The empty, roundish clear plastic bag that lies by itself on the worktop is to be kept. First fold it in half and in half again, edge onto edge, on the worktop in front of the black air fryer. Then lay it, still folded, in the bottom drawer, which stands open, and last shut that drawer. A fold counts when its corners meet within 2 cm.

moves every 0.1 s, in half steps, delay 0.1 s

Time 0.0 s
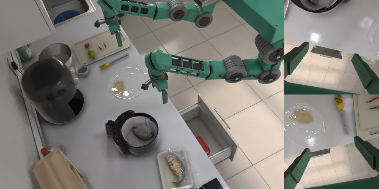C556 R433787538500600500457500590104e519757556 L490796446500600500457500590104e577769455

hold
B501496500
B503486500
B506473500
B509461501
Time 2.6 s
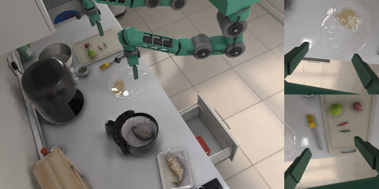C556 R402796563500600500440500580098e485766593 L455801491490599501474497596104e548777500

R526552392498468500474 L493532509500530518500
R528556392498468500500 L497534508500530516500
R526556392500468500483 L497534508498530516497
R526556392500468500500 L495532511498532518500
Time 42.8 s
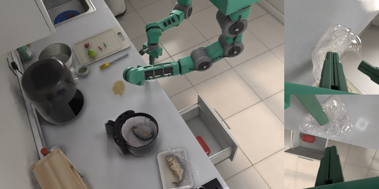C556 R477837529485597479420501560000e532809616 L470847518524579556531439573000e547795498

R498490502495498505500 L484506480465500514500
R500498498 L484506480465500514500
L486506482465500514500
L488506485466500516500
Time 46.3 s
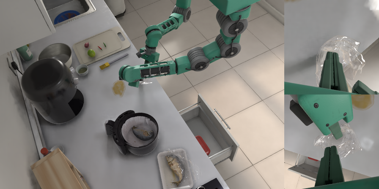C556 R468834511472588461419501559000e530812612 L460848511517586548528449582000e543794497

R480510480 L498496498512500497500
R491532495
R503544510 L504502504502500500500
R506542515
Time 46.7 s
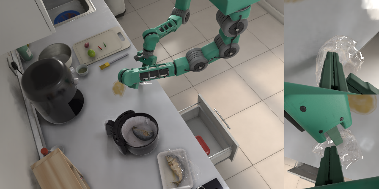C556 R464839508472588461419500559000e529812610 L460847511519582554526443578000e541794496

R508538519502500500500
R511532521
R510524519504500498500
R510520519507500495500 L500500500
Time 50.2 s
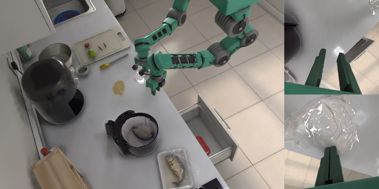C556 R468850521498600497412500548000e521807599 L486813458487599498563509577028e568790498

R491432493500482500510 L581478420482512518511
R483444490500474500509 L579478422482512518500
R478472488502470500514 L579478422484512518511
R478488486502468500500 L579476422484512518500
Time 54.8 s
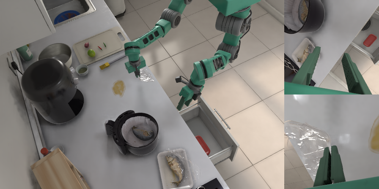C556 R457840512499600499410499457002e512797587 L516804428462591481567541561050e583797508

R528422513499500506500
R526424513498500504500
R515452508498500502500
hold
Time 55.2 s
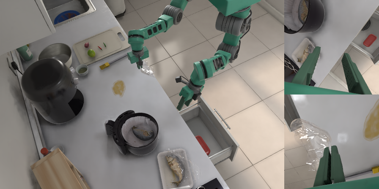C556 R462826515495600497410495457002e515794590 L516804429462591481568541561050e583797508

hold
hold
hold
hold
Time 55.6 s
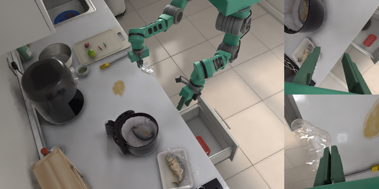C556 R462825515495600497410495457002e515794590 L516804428462591481568541561050e583797508

B498502500
B494508500
B489516500
R506500497 B482525500
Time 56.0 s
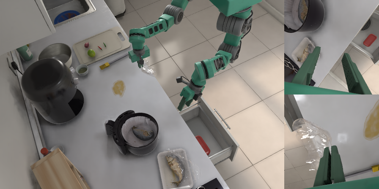C556 R465825513495600497410495457002e518794588 L519804427462591481567541561050e587797506

B476532500
B472539500
B468544500
B464548500
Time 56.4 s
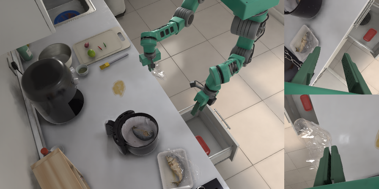C556 R480825505496600497410495457002e531794582 L534804419462591481568541561050e599797500

B462552500
B460554500
L502500498 B460554500
R498500500 B460554500
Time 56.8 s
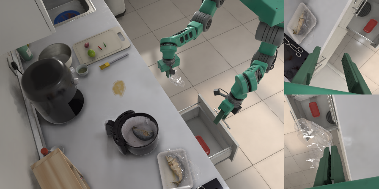C556 R506825492496600497410495457002e555794569 L560804405462591481567541561050e623797487

B463551500
B465547500
B469542500
B472537500
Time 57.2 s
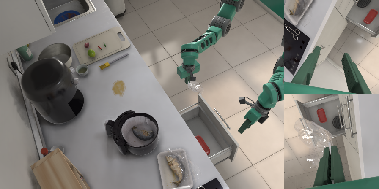C556 R530825479495600497410495457002e580794556 L584804393462591481567541561050e648797474

B477530500
B483523500
B490515500
B495507500
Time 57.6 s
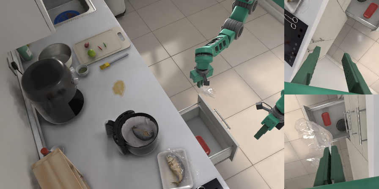C556 R544825472496600497410495457002e596794548 L598804386462591481568541561050e664797466

hold
hold
hold
hold
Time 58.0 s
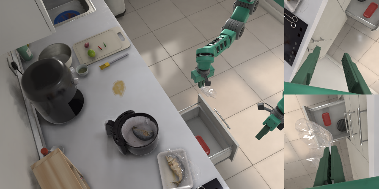C556 R544825472495600497410495457002e598794547 L599804385462591481567541561050e666797465

hold
hold
hold
R500502500 L500502500
R500510500e500510500 L500510500e500510500
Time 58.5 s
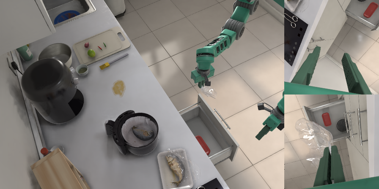C556 R545825471496600497410495457002e598794547 L599804385462591481568541561050e666797465

R500518500e500518500 L500518500e500518500
R500524500e500526500 L500524500e500526500
R500530500e500530500 L500530500e500532500
R500538500e500538500 L500538500e500538500
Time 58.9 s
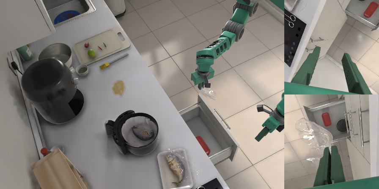C556 R544831471496600497410495457002e598799547 L599810385462591481568541561050e666802465

R500544500e500542500 L500544500e500542502
R500550500e500546502 L500550500e502546504
R500550500e500548502 L500550500e502546502
R500550500e500548500 L500550500e500546502
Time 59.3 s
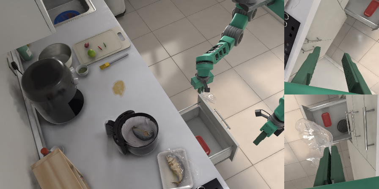C556 R545841471496600497410495457002e598809547 L599820385462591481568541561050e666812466

R500544500e500546500 L500544500e500546500
R500544500e500546500 L500544500e500546500
R500544500e500544500 L500544500e500546500
R500544500e500544500 L500544500e500544500
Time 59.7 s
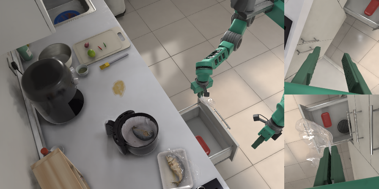C556 R545850471496600497410495457002e598816547 L599829385462591481568541561050e666820466

R500544500e500544500 L500542500e500544500
R500544500e500544500 L500544500e500544500
R500546500e500544500 L500544500e500544500
R500542500e500544500 L500542500e500542500
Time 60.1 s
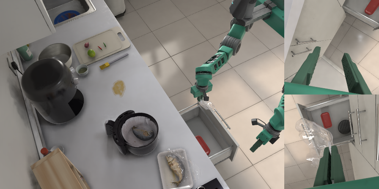C556 R545860471496600497410495457002e598826547 L599839385462591481568541561050e666829466

R500544500e500544500 L500544500e500544500
R500544500e500544500 L500546500e500544500
R500544500e500544500 L500542500e500544500
R500544500e500544500 L500542500e500544500
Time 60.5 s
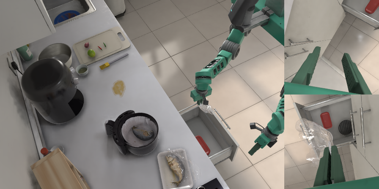C556 R545869471496600497410495457002e598836547 L599849385462591481568541561050e666839466

R500542500e500542500 L500540498e500544498
R500542500e500542500 L500542500e500542500
R500538500e500540500 L500540500e500540500
R500542500e500540500 L500542500e500540500
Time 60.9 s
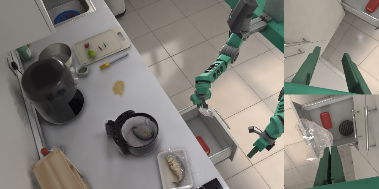C556 R545880471496600497410495457002e598847547 L599859385462591481567541561050e666850466

R500538500e500540500 L500540500e500540500
R500540500e500540500 L500540500e500540500
R500540500e500540500 L500540500e500540500
R500540500e500540500 L500540500e500540500
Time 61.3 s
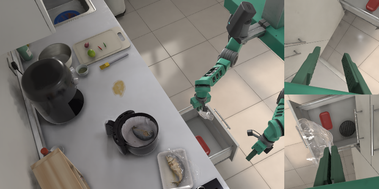C556 R545887471496600497410495457002e598854547 L599866385462591481567541561050e666857466

R500540500e500540500 L500540500e500540500
R500540500e500540500 L500542500e500540500
R500540500e500540500 L500540500e500540500
R500540500e500540500 L500540500e500540500
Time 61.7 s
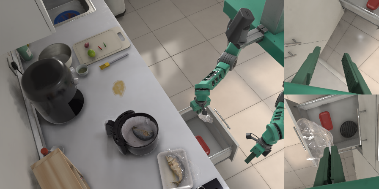C556 R545896471496600497410495457002e598862547 L599875385462591481568541561050e666866466

R500538500e500540500 L500538500e500540500
R500538500e500540500 L500538500e500540500
R500534500e500536500 L500534500e500538498
R500530500e500532500 L500530500e498534498
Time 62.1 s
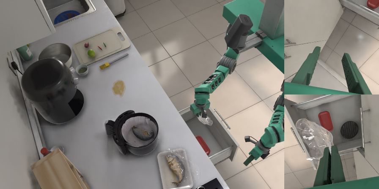C556 R545904471495600497410495457002e598871547 L599884385462591481567541561050e666874466

R500522500e500526498 L500520500e498528496
R500514500e500518498 L500514500e500518498
R500506500
hold
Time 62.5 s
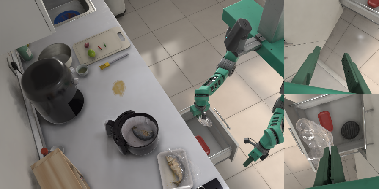C556 R545908471496600497410495457002e598877547 L599887385462591481567541561050e666880465

hold
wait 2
R497542529504500502500
R495584557510500503500
R497602573512500501500
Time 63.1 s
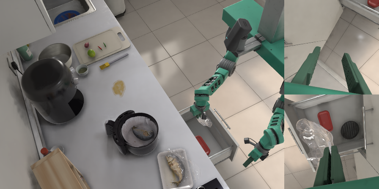C556 R544911473495600498410495457002e598878548 L599887385462591481567541561050e666880465

R494598571512500503500
R492596567510500503500
R494596565510500503500
R494598569512500503500
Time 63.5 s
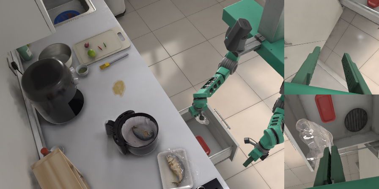C556 R543936490493599508410498457002e606887559 L599887385462591481568541561050e666880465

R494598569512500503500
R494596569510500503500
R493596563511500505500
R499602542
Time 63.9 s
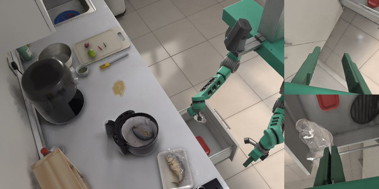C556 R542954504492598516410500457002e609891564 L599888385462591481568541561050e666880465

R502608518
R503610506
R503610506
R503612506
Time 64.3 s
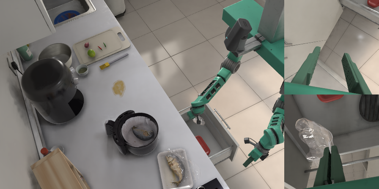C556 R542978510491598519410500457002e610895565 L599888385462591481567541561050e666880465

R503612508
R503610506
R502608504
R498584500
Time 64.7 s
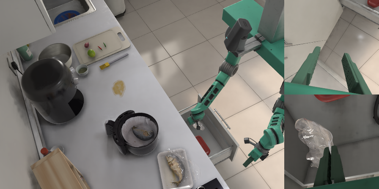C556 R543999512491598519410500457002e604898559 L599888385462591481567541561050e666880465

R496562496
R493550495
R494550497500500500500
R491542495
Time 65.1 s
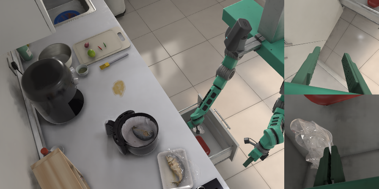C556 R542999512491598519410500457002e600899554 L599888385462591481567541561050e666880465

R489536493
R487532493
R489530495500500500507
R489516495
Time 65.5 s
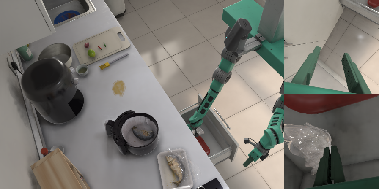C556 R540999511491598519410500457002e591897546 L599888385462591481567541561050e666880465

R491502495498500500515
R493498495
R496498498500500500523
R491496495e495502495
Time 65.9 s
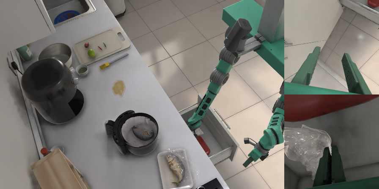C556 R538999510491598519410500457006e587895542 L599888385462591481568541561050e666880465

R489492493
R491478495
R498464500
R507456505
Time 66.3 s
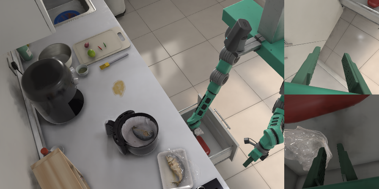C556 R536999508491598518410500457025e590896545 L598887385462591481567541561050e666880465

R511452507
R508448503
R513450505
R534460516
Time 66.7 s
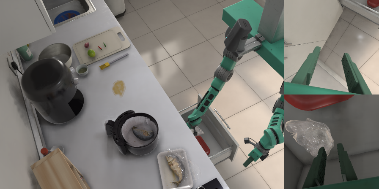C556 R537999509491598518410500457025e597898552 L599888385462591481568541561050e665880465

R556474528
R545488525
R519498510
hold
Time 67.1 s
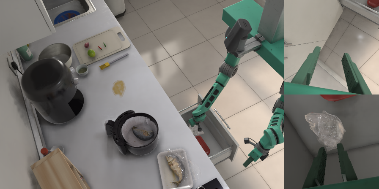C556 R546999514491598519410500457025e607899562 L599888385462591482568541561050e665880465

hold
hold
hold
R505502505
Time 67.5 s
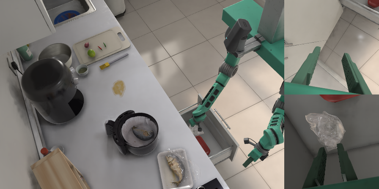C556 R545999513491598518410500457025e607899562 L598887385462591481567541561050e665880465

R502502504
R500502502
hold
hold
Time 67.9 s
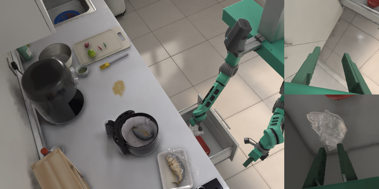C556 R546999514491598519410500457025e607899562 L599888385462591481567541561050e666880465

R507520509503500492487
R512540517506502485474e470494469
R512548517508502483500
R510548515506502485500
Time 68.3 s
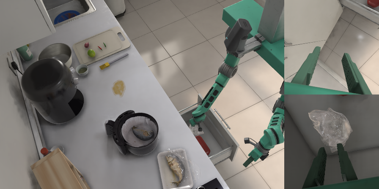C556 R548999516496598521410506457025e604899559 L599888385462591481568541561050e666880465

R510554513503502490500
R507560511
R505552505500500500500
R502536500
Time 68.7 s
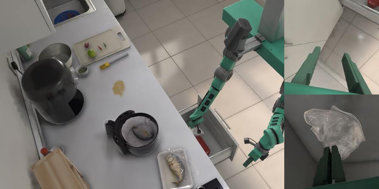C556 R550999519505597524410514459002e595898550 L599888385462591481567541561050e666880465

R500518498
Re500506500
hold
hold
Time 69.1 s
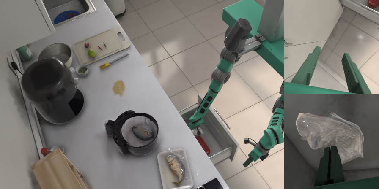C556 R549999518504597524410514459001e591897546 L599888385462591481567541561050e666880465

hold
hold
hold
hold
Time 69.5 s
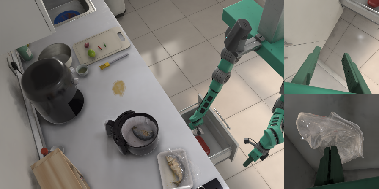C556 R550999518504597524410514459001e591897547 L599888385462591481567541561050e666880465

R507502505
R509500507500500500515
R509500505
hold
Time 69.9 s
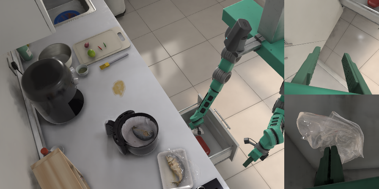C556 R550999519504597524410514459001e593898548 L599888385462591481567541561050e666880465

hold
R500500500
hold
hold
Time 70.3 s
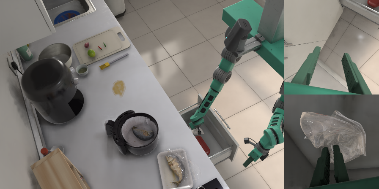C556 R550999519504597524410514459014e593898549 L599888385462591481567541561050e666880465

hold
R502502504
R502484502
R502462500
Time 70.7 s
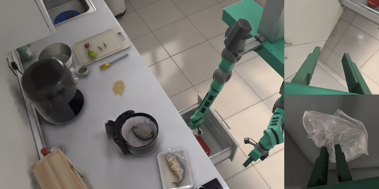C556 R551999519504597524410514459016e595898550 L599888385462591481567541561050e666880465

R498440496
R495430495
R493424491
R495430489
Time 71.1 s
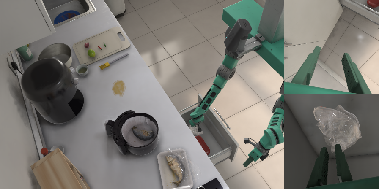C556 R550999518504597524410514459016e601899556 L599888385462591481568541561050e665880465

R497456492
R500484498
hold
hold
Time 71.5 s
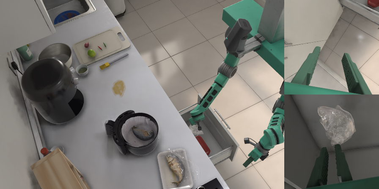C556 R550999517504597524410514459016e604898560 L599888385462591481568541561050e666880465

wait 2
R498500498
R496498496
R496498496
hold
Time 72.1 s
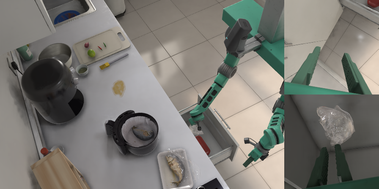C556 R549999516504597524410514459016e604898559 L599888385462591481567541561050e666880465

hold
hold
R504452498496500500497
R507404493490500501495
R507384493488500501500
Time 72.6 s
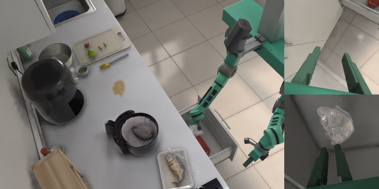C556 R549999515503598521410512458016e609897564 L599887385462591481567541561050e666880465

R510386497488500501494
R511388493488500501500
R515390494488500501500
R530394496488500501500
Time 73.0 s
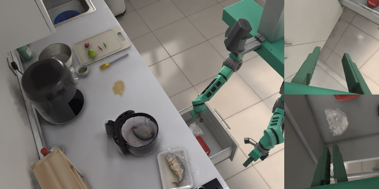C556 R551979515502599513410508457008e616895571 L599888385462591481568541561050e666880465

R548400500486500502492
R569418508486500502500
R584442514488500501500
R597470519
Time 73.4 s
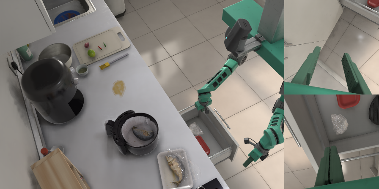C556 R561959515500600503410501457000e626890582 L599888385462591481568541561050e666880465

R604492524498500498500
R606512528
R598530529
R584552530
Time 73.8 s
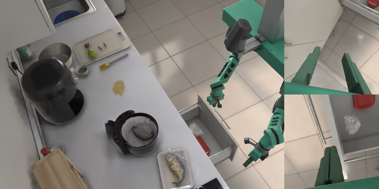C556 R582956520500600500410500457000e632883600 L599888385462591481568541561050e666880465

R566568527
R542578517
R521580508
R506582501
